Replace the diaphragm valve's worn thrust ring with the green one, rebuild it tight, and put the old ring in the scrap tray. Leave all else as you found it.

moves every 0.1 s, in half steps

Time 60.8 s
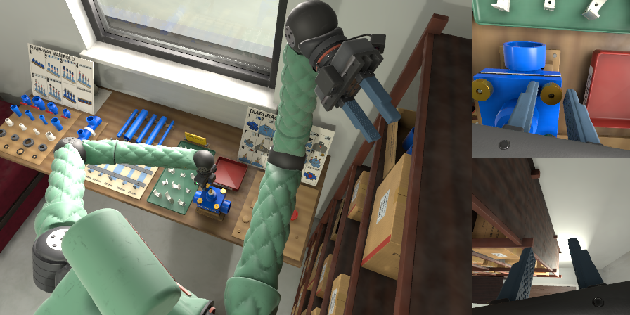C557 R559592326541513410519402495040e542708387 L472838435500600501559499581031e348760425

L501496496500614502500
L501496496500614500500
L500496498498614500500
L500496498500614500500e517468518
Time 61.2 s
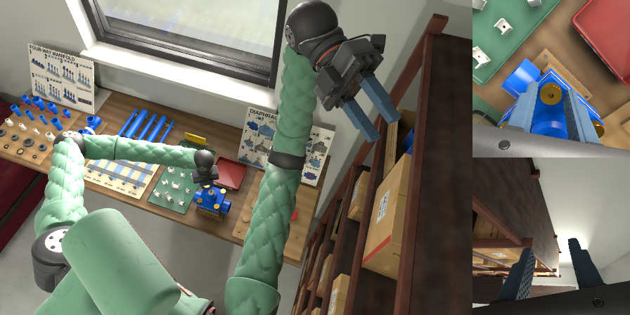C557 R559592326541513410519402495040e542708387 L472838435500600500599500510031e349754428

L500498498500616500500
L502496498500616500500
L501496496500614502500
L501496496500616502500
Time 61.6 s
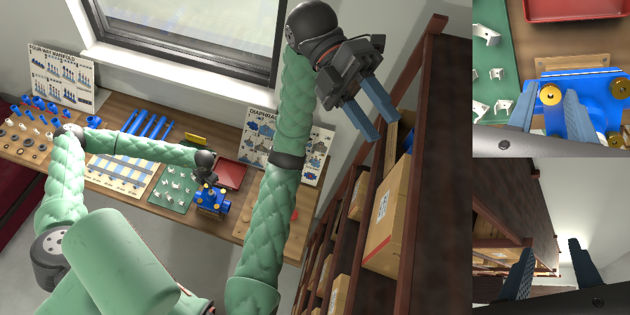C557 R559592326541513410519402495040e542708387 L472838435500600500580500440031e351747431

L500496498500590500484
L500496498500544500500
L501498496
hold
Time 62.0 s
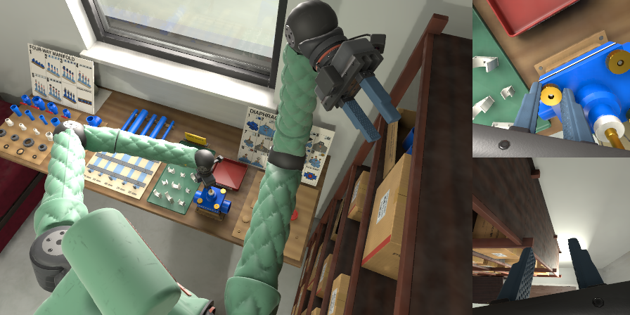C557 R559592326541513410519402495040e542708387 L472838435500600500549500413024e352745433

L501498496500474500500
L501498496500430500500
L501498496500396500500
L501498496500386500500e502526492
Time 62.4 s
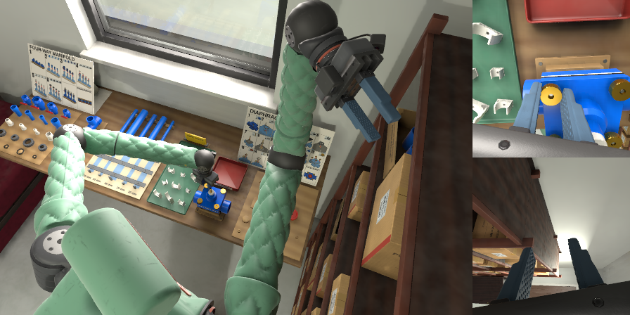C557 R559592326541513410519402495040e542708387 L472838435500600500581500441024e351748431

L501498496500382500500
L501498496500384500500
L501498494500382500500
L503498494500384500500
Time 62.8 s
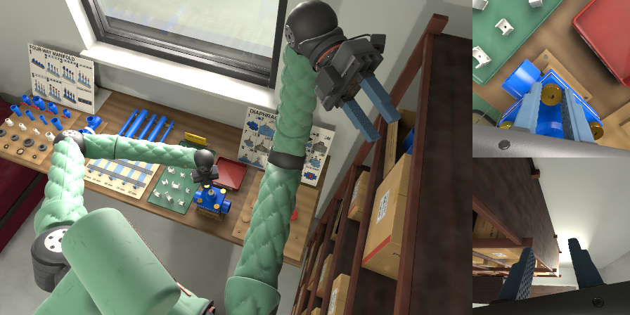C557 R559592326541513410519402495040e543708387 L472838435500600500595500533024e350753429

L503498494500382500500
L503498496500384500500
L503498494500384500500
L503498494500384500500
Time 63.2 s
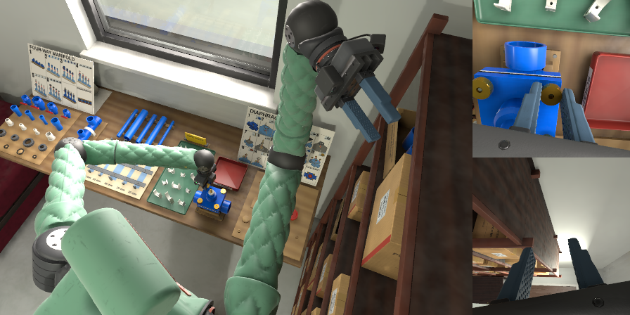C557 R559592326541513410519402495040e543708387 L472838435500600500548500588024e349760425

L503498496500382498500e503532486
L503498496500384498500
L503498496500384500500
L501498496500384500500
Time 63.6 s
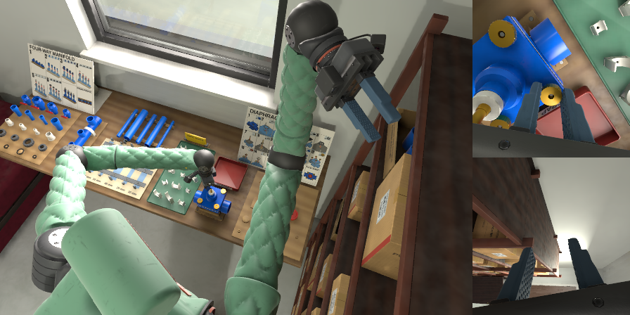C557 R559592326541513410519402495040e543708387 L472838435500600500464500593024e348767422

L501498496500384500500
L501498496500386500500
L503498496500384500500
L501498496500382500500
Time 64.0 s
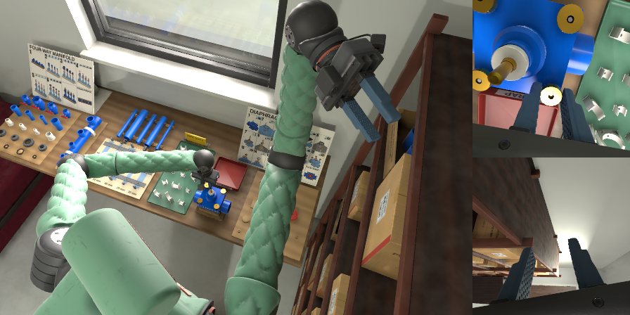C557 R559592326541513410519402495040e543708387 L472838435500600500403500525024e348775417

L501498496500382500500
L501498496500382500500
L502498498500386500500e513540476
L502498498500382500500
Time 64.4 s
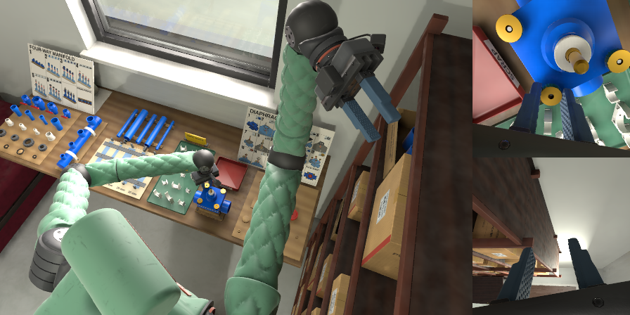C557 R559592326541513410519402495040e543708387 L472838435500600500418500443024e348784411

L502498498500378500500
L501498496500402500500
L501498496500450500500
L501498496500484500500
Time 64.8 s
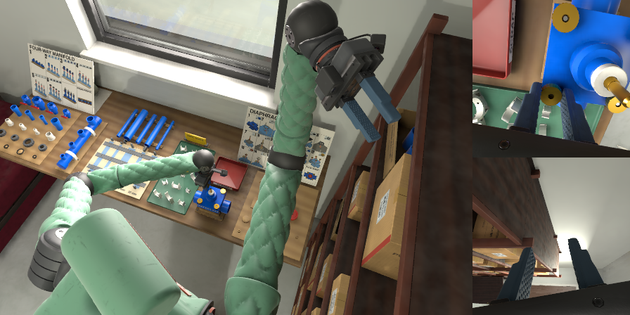C557 R559592326541513410519402495040e542708387 L472838435500600500461500408024e350791406

hold
hold
L501498496500502500515
L501498496500502500507
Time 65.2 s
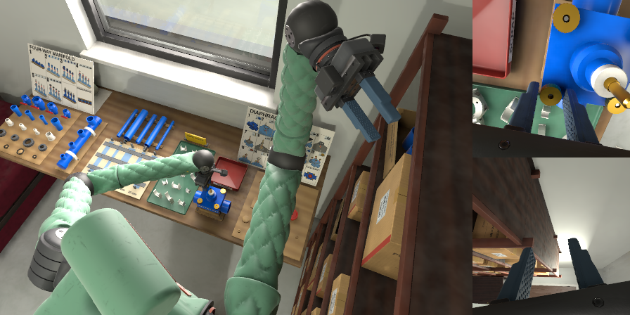C557 R559592326541513410519402495040e542708387 L472838434500600500461500408039e350791406

hold
hold
hold
hold
L502496498500522500500
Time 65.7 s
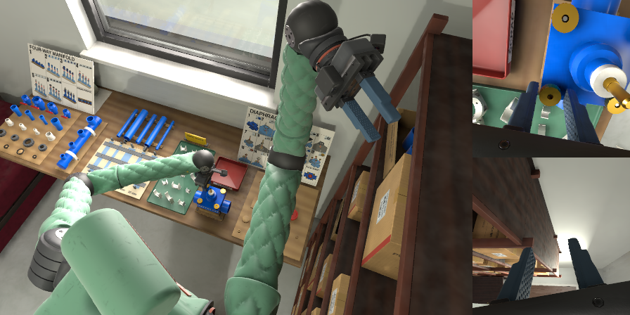C557 R559592326541513410519402495040e542708387 L472838434500600500461500408031e350792406

L502496498502568500500
L500496498502604500500
L500498498500616500500
L500496498500618500500
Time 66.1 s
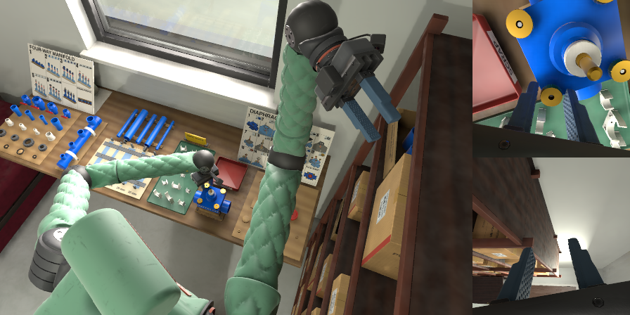C557 R559592326541513410519402495040e542708387 L472838435500600500413500451031e348784411

L501496496500616500500
L500496498500616500500
L498496498500616502500
L500496498500616500500
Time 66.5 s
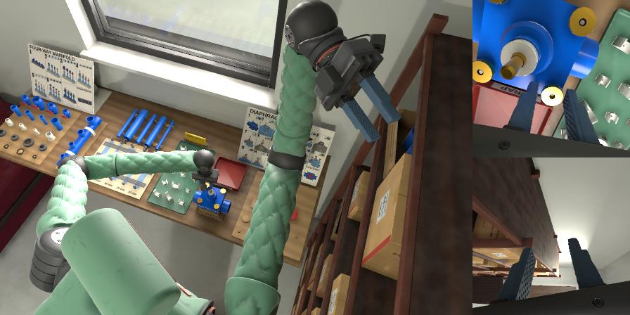C557 R559592326541513410519402495040e542708387 L472838435500600500405500532031e348776417

L501496496500618500500e507460528
L501498496500616500500
L500496498500616500500
L500496498500616500500
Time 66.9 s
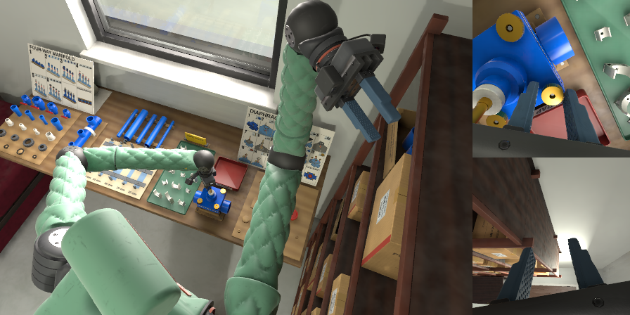C557 R559592326541513410519402495040e542708387 L472838434500600500453500589031e348767422

L502496498500614500500
L501496496500616500500
L501496496500616500500
L500496498500616502500
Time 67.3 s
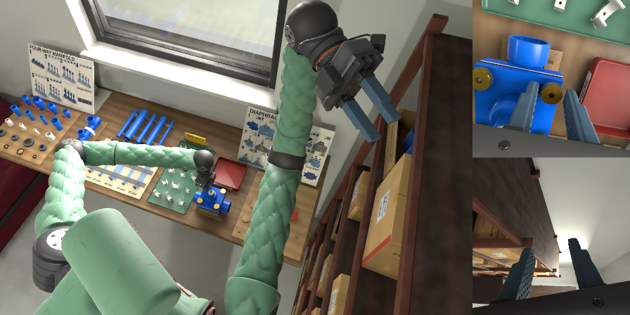C557 R559592326541513410519402495040e542708387 L472838435500600501535499594031e348761425

L500498498500616502500e516466521
L501498496500616500500
L500496498500616500500
L500496498500616500500
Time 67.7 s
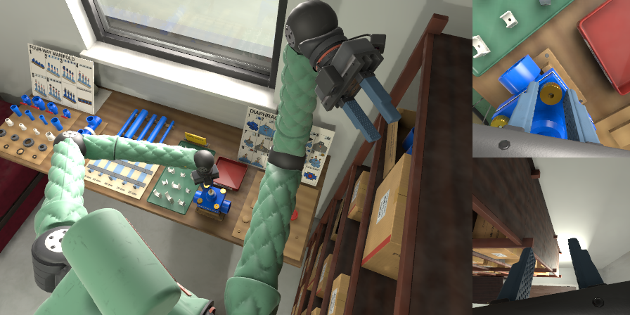C557 R559592326541513410519402495040e542708387 L472838434500600501597500525031e350753429

L500496498500616502500
L501496496500614502500
L503496496500614500500
L501496496500616500500
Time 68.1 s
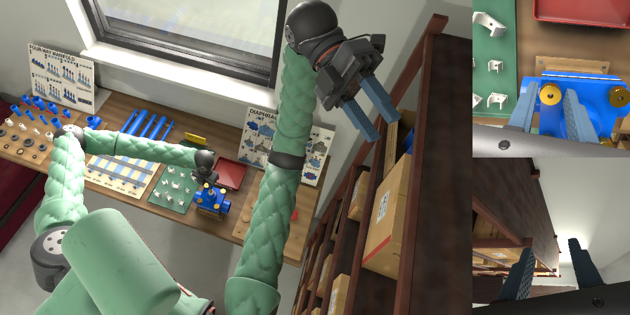C557 R559592326541513410519402495040e542708387 L472838434500600500582500443031e351748431

L500496498500598500484
L500496498500554502500
hold
L501498496500502500500
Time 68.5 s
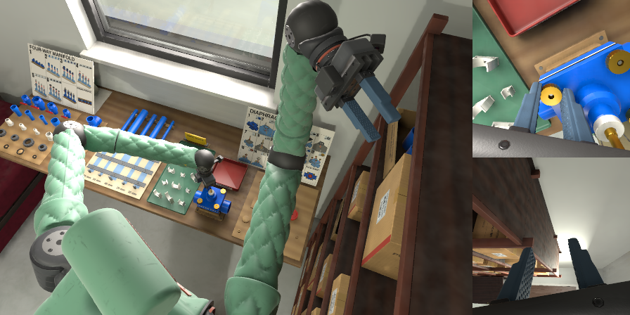C557 R559592326541513410519402495040e542708387 L472838435500600500549500413024e352745433

L501498496500482500500
L501498496500438500500e507514497
L501498496500400500500
L501498496500386500500
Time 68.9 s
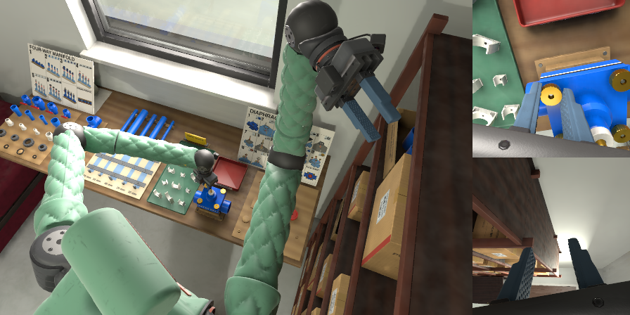C557 R559592326541513410519402495040e542708387 L472838435500600500578500438024e351747432

L501498496500382500500
L501498496500382500500
L503498496500382500500
L503498496500382500500e502530490
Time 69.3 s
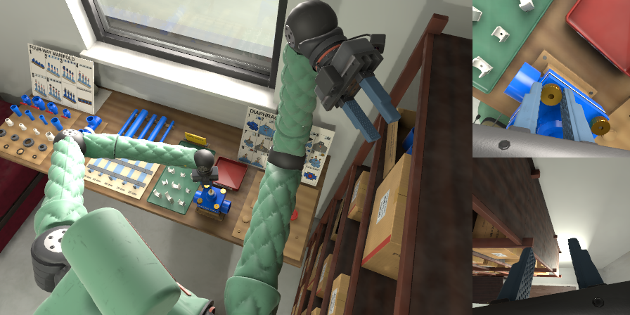C557 R559592326541513410519402495040e543708387 L472838435500600500598500519024e350753429

L501498494500384500500
L501498494500384500500
L503498496500382500500
L503498496500382500500
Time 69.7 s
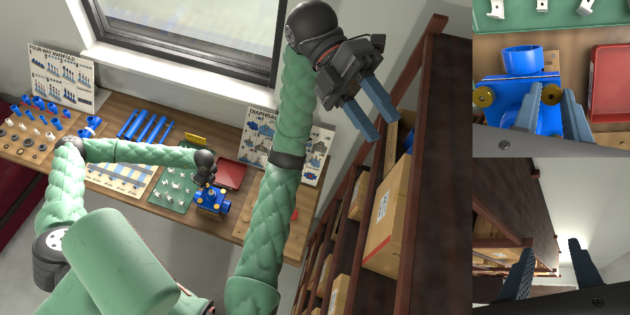C557 R559592326541513410519402495040e543708387 L472838435500600500551500586024e349759426

L503498496500382498500
L503498496500384498500
L503498496500384500500
L501498496500382500500e507534485
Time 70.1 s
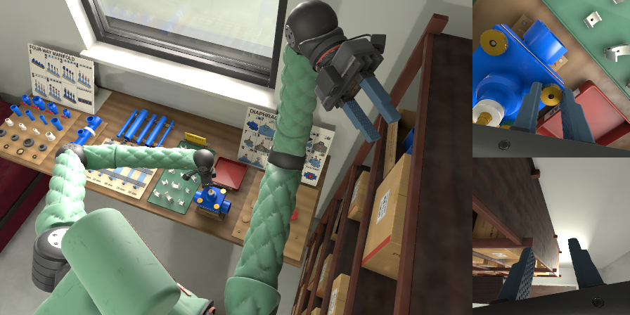C557 R559592326541513410519402495040e543708387 L472838435500600500470500595024e348767422

L501498496500380500500
L501498496500382500500
L501498496500384500500
L501498496500384500500
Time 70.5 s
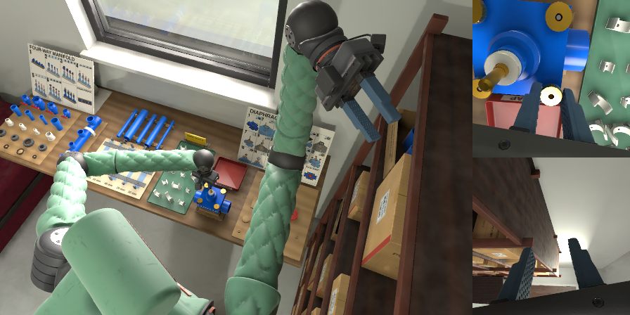C557 R559592326541513410519402495040e543708387 L472838435500600500407500538024e347774418

L503498496500386500500
L502498498500384500500
L500498498502386500500
L500496498500384500500
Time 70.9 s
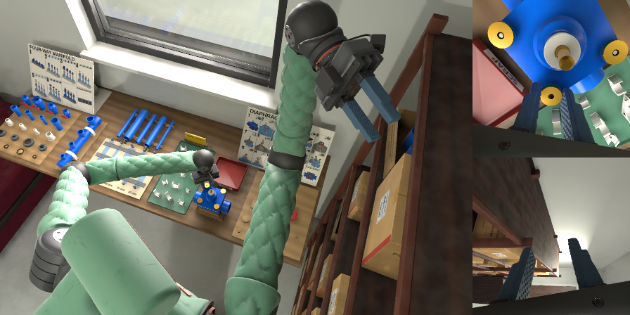C557 R559592326541513410519402495040e543708387 L472838435500600500410500456024e348783412

L501496496500380500500e516544472
L501494496500392502500
L500492498500438502500
L500492498500480500500
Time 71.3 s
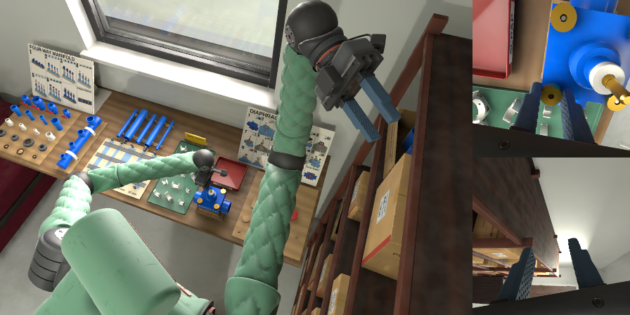C557 R559592326541513410519402495040e543708387 L472837435500600500458500409024e350791407

L501492496
hold
hold
hold
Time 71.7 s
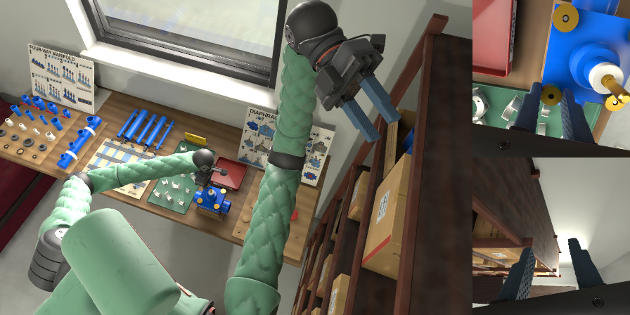C557 R559592326541513410519402495040e542708387 L472837434500600500461500408024e349791407

L500474498
L504454499500504500500
L516454499500514500500
L535470501500530500500
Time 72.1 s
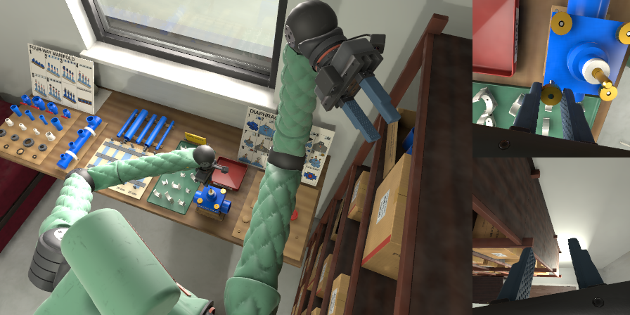C557 R558592326541513410519402495040e543708387 L474830435500600500457500410024e351789409

L561484500500556500500
L580494495502578500500
L588496476502590500500
L586500455500598500500
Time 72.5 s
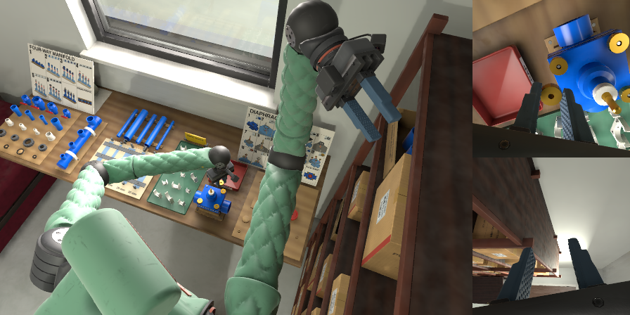C557 R559593327541513410519402495040e543708387 L491829432500600500413500451024e365786416

L581516438500604500500
L576532431500604500500
L577544427500608500500
L574548431500608498500
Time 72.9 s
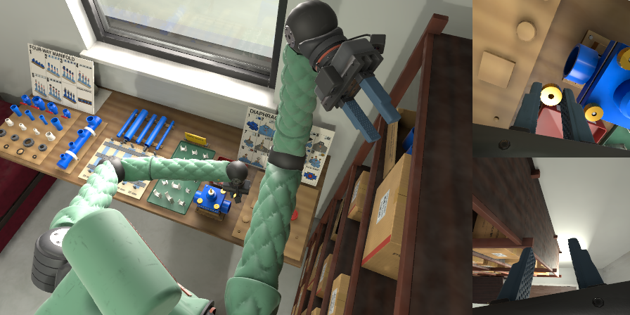C557 R559592326541513410519402495040e542708387 L507837418499600500404499527024e380784421

L574552431500608498500
L576552431500608500500
L576554431500608500500
L574552433498606500500
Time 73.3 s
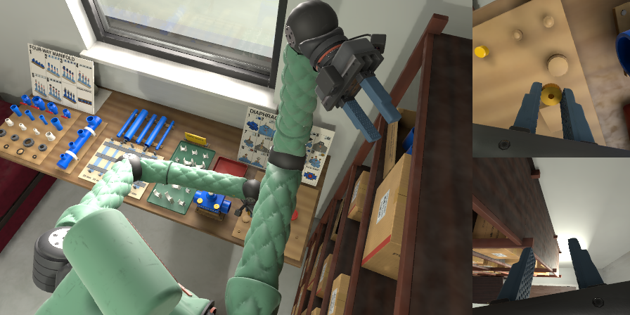C557 R559592326541513410519402495040e542708387 L523849404499600500452499587024e397783423

L562548441498592500500
L548544454500570498500
L528548471500542498500
L511548486500518500500
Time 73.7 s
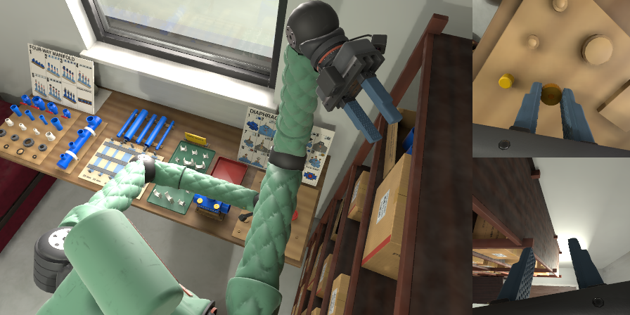C557 R559592326541513410519402495040e542708387 L532860396500600500493500600024e410783422

L501532496
L500514498
hold
hold
hold
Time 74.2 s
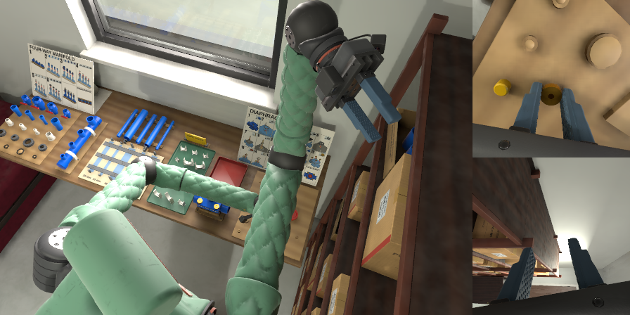C557 R559592326541513410519402495040e542708387 L532863396500600500494500600024e411784420

L498500498500500500515
L498500498500500500507
hold
L500496498
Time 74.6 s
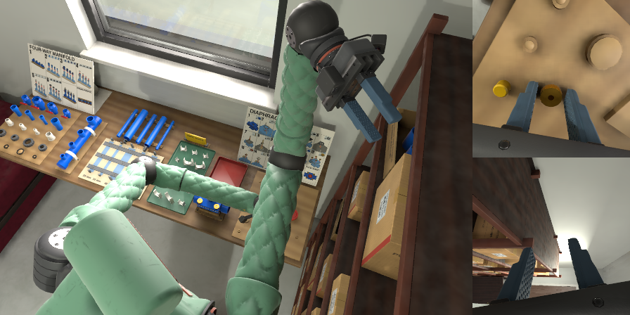C557 R559592326541513410519402495040e542708387 L532863396500600500494500600033e411785420

hold
hold
L498484498500502500500
L498462498500504500500
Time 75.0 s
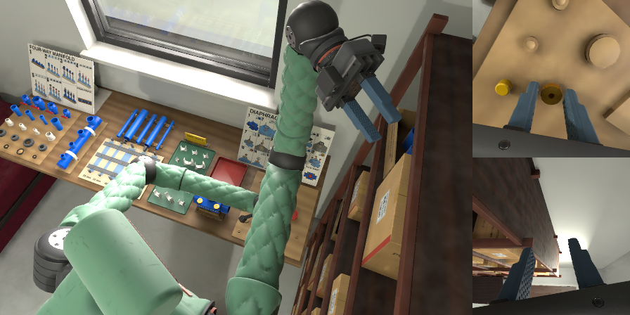C557 R559592326541513410519402495040e542708387 L532861396500600500495500600031e411784421

L487448502500522500500
L470448508500554500503
L453452511500584500500
L444454514500602500500
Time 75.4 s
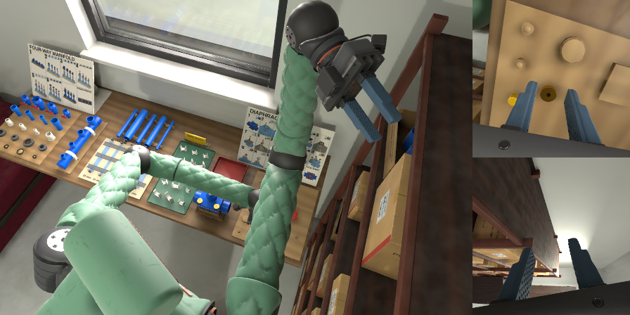C557 R559592326541513410519402495040e542708387 L525851398500600500540500592034e407775427

L438456515500610500500
L438458515500610500500
L440458513500610502500
L440456515500614502500
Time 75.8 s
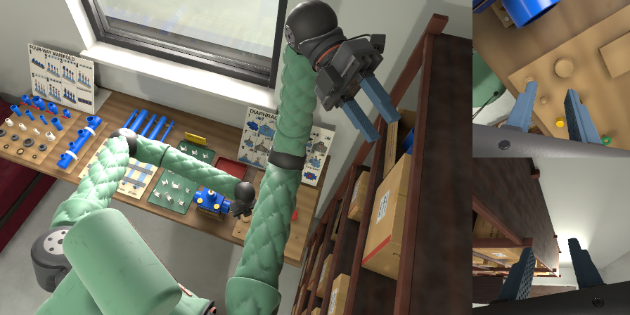C557 R559592326541513410519402495040e542708387 L512842401500600501594499534034e396758435

L440458513500612502500
L438458515500612502500e461422523
L440458513500610502500
L440456513500610502500
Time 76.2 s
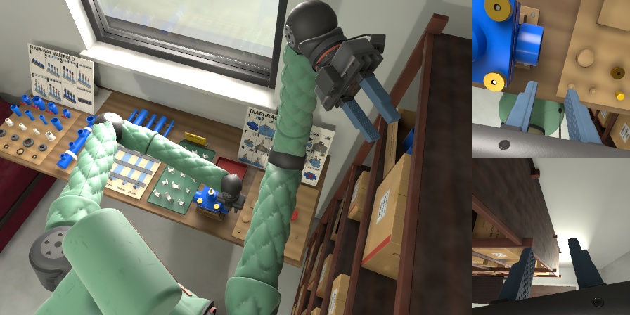C557 R559592326541513410519402495040e542708387 L499834405501600501589500454034e386742440

L438460515500612502500
L438470515500608502500
L444486514500596502500
L458508508500572502500
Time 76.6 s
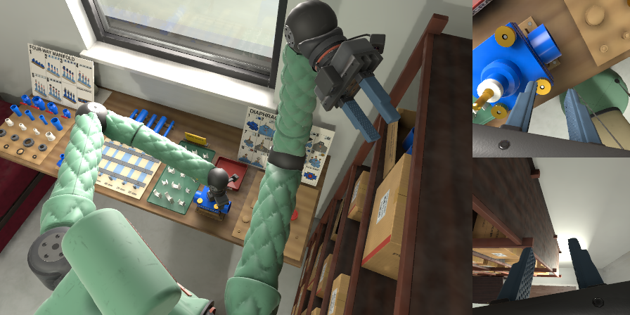C557 R558592326541513410519402495040e542708387 L487830408500600500535500406034e375729442

L473528505500546502500
L487546502500522502500
L498544500e513522498
L501526496e512512500
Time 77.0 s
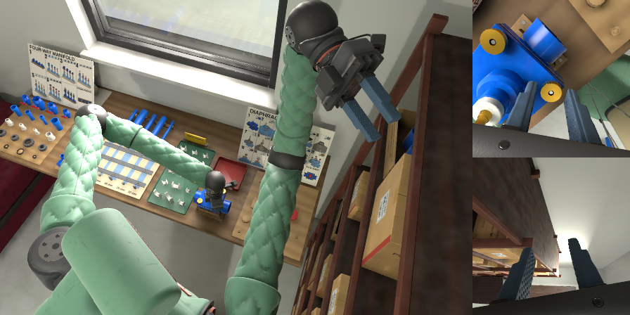C557 R559592326541513410519402495040e542708387 L484838409500600500520500402034e374731441

L501508496
hold
hold
hold
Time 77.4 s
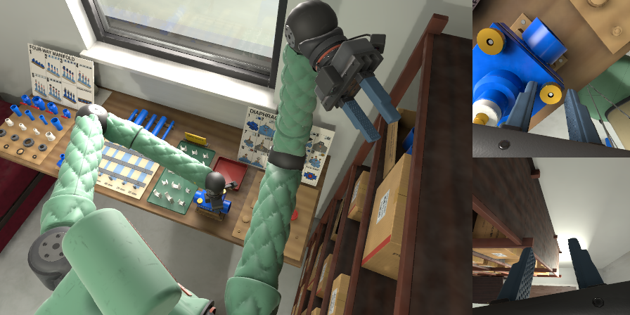C557 R558592326541513410519402495040e542708387 L484839409500600500521500402034e375731441

hold
hold
hold
L502500498
hold
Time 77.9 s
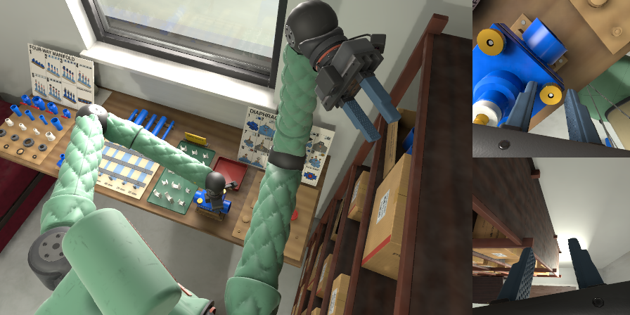C557 R559592326541513410519402495040e542708387 L484839409500600500521500402034e375732441

hold
hold
L501496496500500500481
hold
L500498498
